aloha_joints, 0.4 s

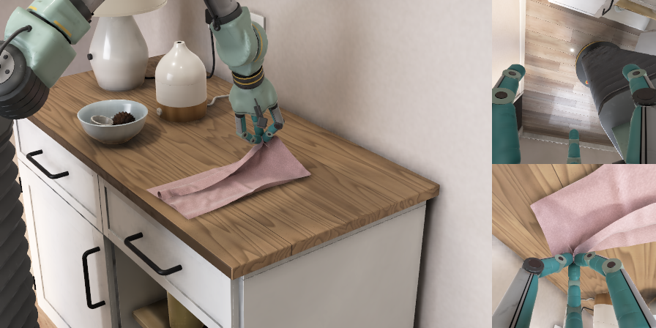R joints 138 29 143 106 71 20 -20, 437 -553 79, 36 -10 -93, 19 98 -3, 3, tips 0 -10 145, 8 5 145, -8 5 145. L joints 117 38 -78 124 -99 125 -42, 330 147 298, 0 0 -100, 0 -100 0, 142, tips 0 82 147, 71 -41 147, -71 -41 147. Torso joints 299. Camera -1073 -762 757, 89 14 -44, 15 -99 0
[2.049, 0.667, -1.364, 2.165, -1.735, 2.180, -0.740, 1.00, 0.000, 0.082, 0.147, 0.071, -0.041, 0.147, -0.071, -0.041, 0.147, 2.406, 0.499, 2.501, 1.857, 1.232, 0.353, -0.351, 0.02, 0.000, -0.010, 0.145, 0.008, 0.005, 0.145, -0.008, 0.005, 0.145, 0.299]

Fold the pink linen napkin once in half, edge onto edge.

[2.048, 0.667, -1.363, 2.168, -1.734, 2.179, -0.737, 1.00, 0.000, 0.082, 0.147, 0.071, -0.041, 0.147, -0.071, -0.041, 0.147, 2.098, 0.215, 2.319, 1.596, 0.778, 0.789, 0.052, 0.01, 0.000, -0.009, 0.145, 0.007, 0.004, 0.144, -0.007, 0.005, 0.144, 0.299]
